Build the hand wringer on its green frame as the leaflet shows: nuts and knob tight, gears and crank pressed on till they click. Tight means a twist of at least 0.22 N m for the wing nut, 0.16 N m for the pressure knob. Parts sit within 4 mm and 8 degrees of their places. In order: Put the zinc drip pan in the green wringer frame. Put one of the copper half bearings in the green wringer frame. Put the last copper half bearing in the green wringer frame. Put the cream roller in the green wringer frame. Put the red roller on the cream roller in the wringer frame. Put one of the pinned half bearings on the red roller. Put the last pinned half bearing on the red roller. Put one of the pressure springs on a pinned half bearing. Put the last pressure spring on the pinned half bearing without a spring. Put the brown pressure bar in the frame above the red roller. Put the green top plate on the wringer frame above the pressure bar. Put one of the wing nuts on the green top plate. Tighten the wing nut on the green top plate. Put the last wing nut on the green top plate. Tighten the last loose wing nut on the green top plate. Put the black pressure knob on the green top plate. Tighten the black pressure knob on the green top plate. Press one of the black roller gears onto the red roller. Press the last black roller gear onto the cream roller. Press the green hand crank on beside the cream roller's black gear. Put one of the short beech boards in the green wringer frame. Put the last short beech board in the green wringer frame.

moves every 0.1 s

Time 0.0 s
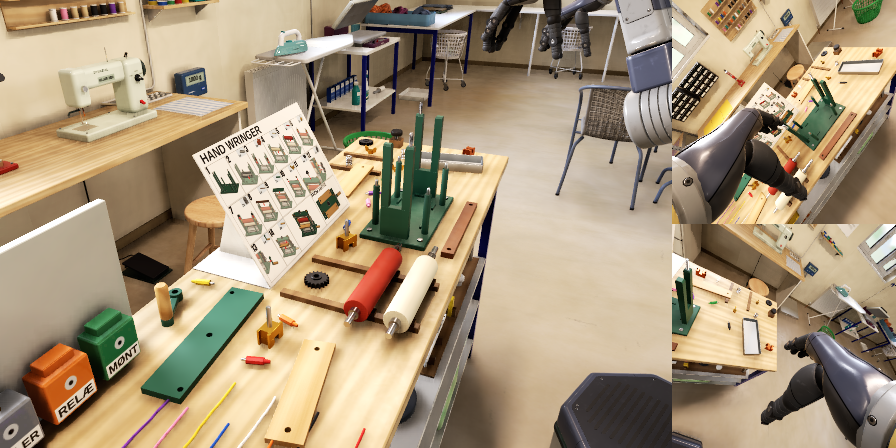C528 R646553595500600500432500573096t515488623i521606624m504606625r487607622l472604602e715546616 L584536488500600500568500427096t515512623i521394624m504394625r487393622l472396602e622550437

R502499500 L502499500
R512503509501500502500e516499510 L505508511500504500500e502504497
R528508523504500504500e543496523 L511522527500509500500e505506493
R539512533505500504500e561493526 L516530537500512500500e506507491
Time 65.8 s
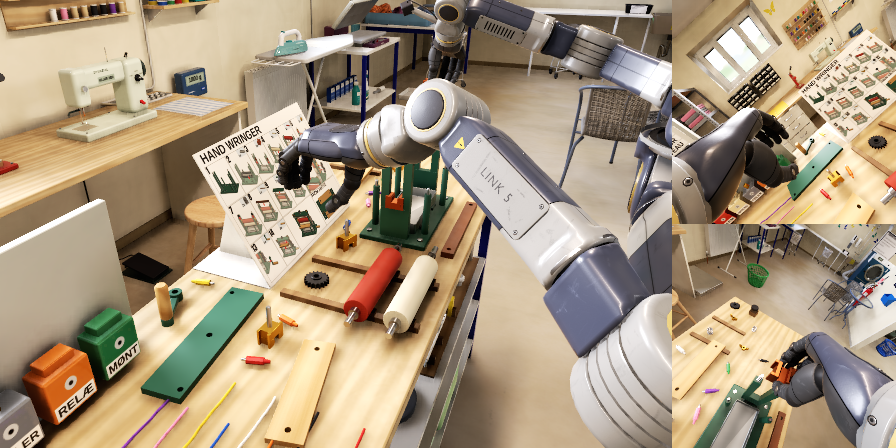C528 R559572571482598508538499592021t515529624i521565625m504566625r488562622l472563609e632544525 L494570412467590527570543443042t515482624i521425625m504425625r487424622l473422609e556561313

R501513499
R502505499
L502499499
hold
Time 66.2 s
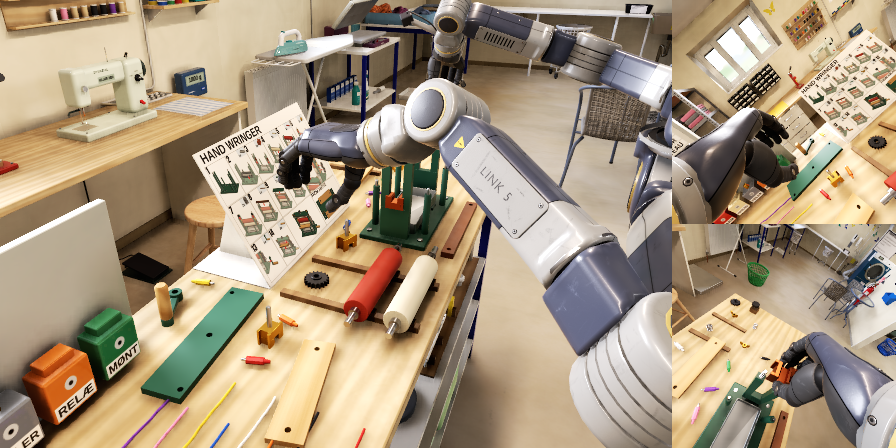C528 R559576570482598508538499592021t515529624i521565625m504566625r488562622l472563609e633547526 L494570412467590527570543443042t515482624i521425625m504425625r487424622l473422609e556561313

hold
hold
R501503499500501500500
R501507499
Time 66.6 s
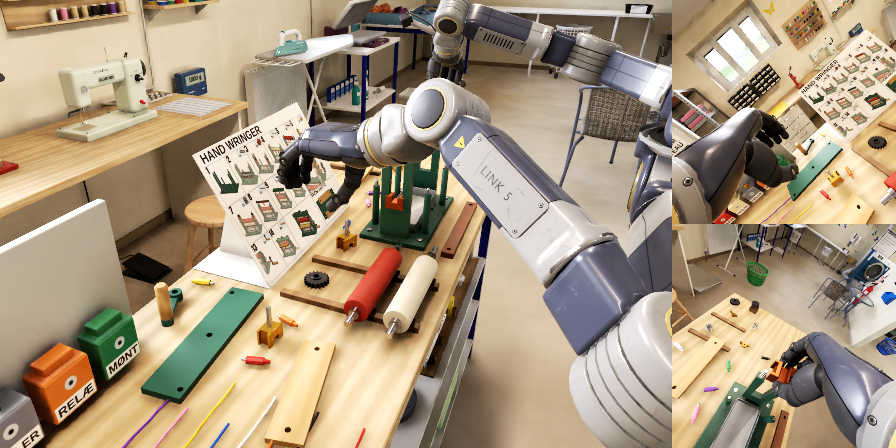C528 R559577570482598508539500592021t515529624i521565625m504566625r488562622l472563609e632547526 L494570412467590527570543443042t515482624i521425625m504425625r487424622l473422609e556561313

R502510500500501500500
R502510500
R502509500500501499500e498502499
R502508500e498500499
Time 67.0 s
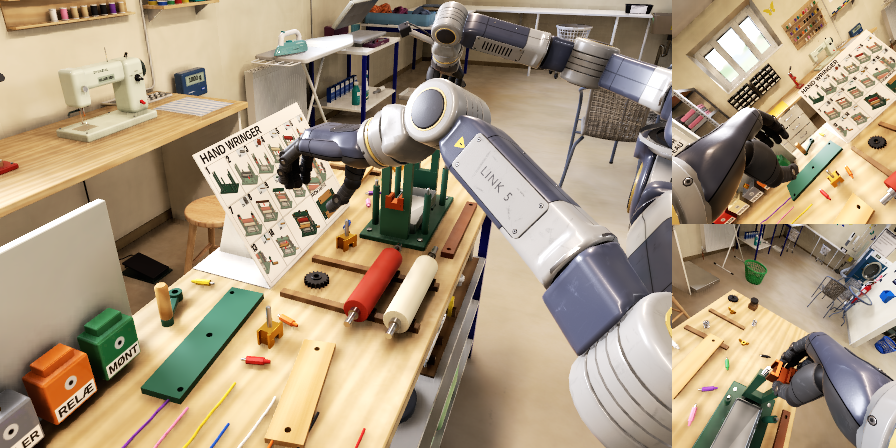C528 R559582571483598508540499592021t515529624i521565625m504566625r488562622l472563609e632549526 L494570412467590527570543443042t515482624i521425625m504425625r487424622l473422609e556561313

R501508499500501500500
R502508499
R502506499
R502505500
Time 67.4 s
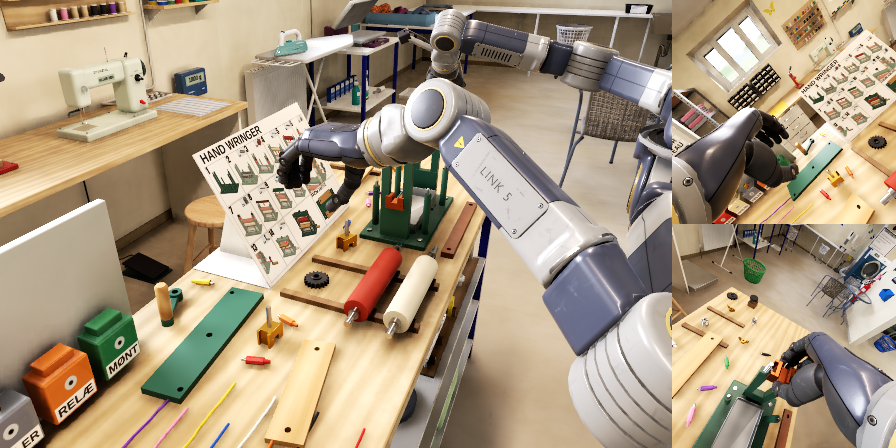C528 R559585570483598509541499591021t515529624i521565625m504566625r488562622l472563609e633551526 L494570412467590527570543443042t515482624i521425625m504425625r487424622l473422609e556561313

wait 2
R501499499
hold
R501500499
R501508500
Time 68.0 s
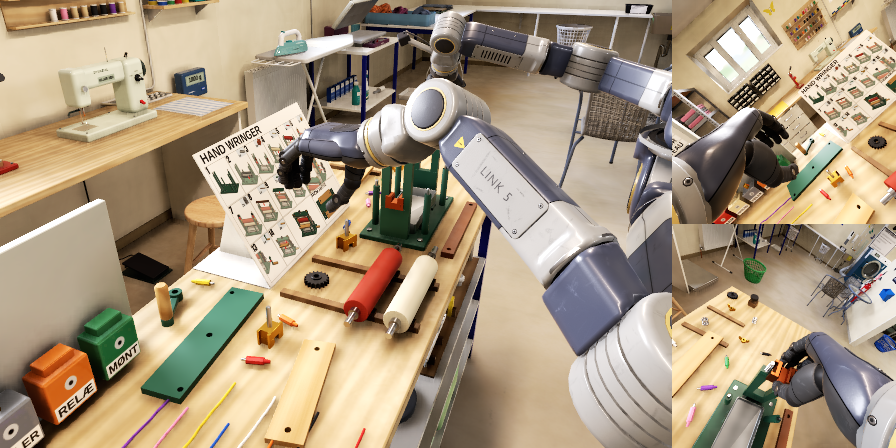C528 R559586570483598509541499591021t515529624i521565625m504566625r488562622l472563609e633551526 L494570412467590527570543443042t515482624i521425625m504425625r487424622l473422609e556561313

R501516500500501500500
R502518500501501503500
R503515499503500506500
R504509499505500511500
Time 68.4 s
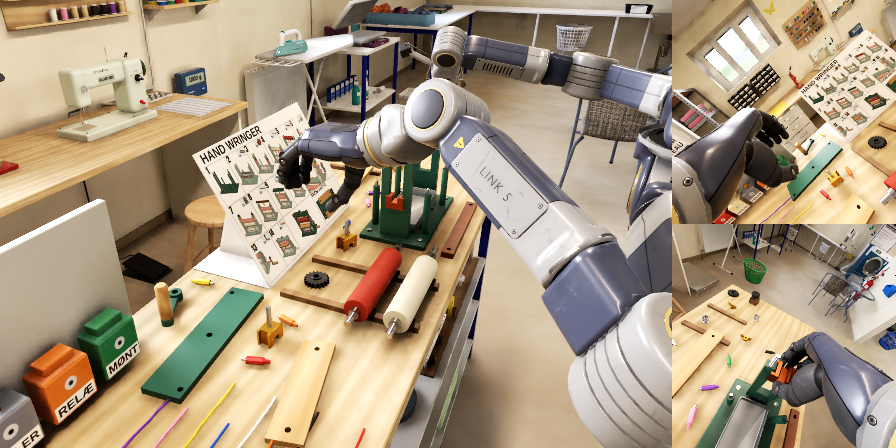C528 R559593571479597511542499591021t515529624i521565625m504566625r488562622l472563609e636557528 L494570412467590527570543443042t515482624i521425625m504425625r487424622l473422609e556561313

R504504498507500515500
R504502498507500516500e527514507
R504502499507500516500e526514505
R503503499508500517500r500500501e527514504
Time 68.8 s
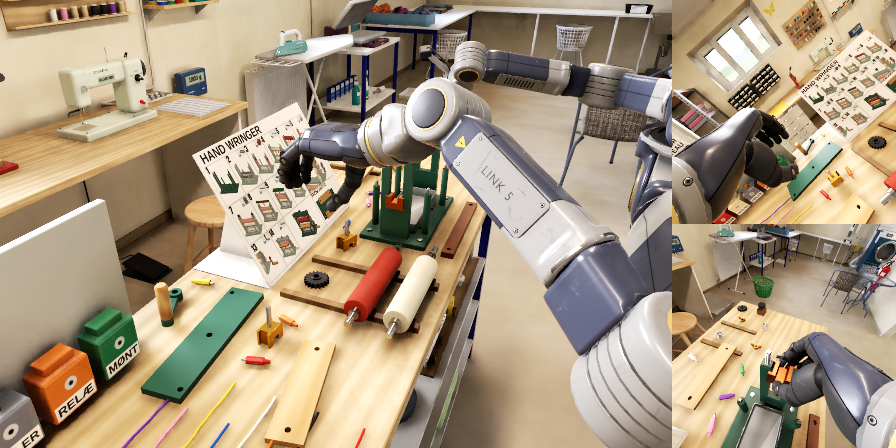C528 R559594570457588521542499591021t515529624i521565625m504565625r488561622l472563609e647563531 L494570412466590527570543443042t515482624i521425625m504425625r487424622l473422609e556561313

R503504499507499517500
R503506499507499515500
R502509499506500514500i500493498r500497499
R501520499503500509500
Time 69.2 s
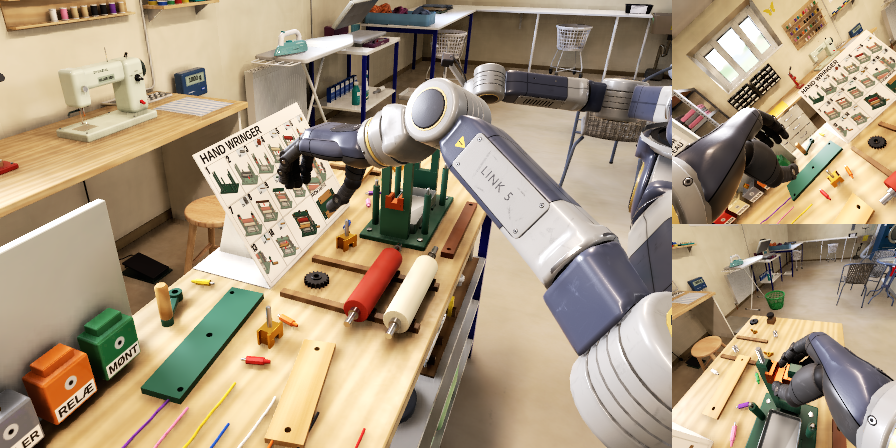C528 R560597570438573529542499591021t515529624i520565625m504565625r487564623l472563609e657571531 L494570412467590527570543443042t515482624i521425625m504425625r487424622l473422609e556561313

R501530499e504518496
R501534499e501515496
R501534499e500517495
R501533499e499516495
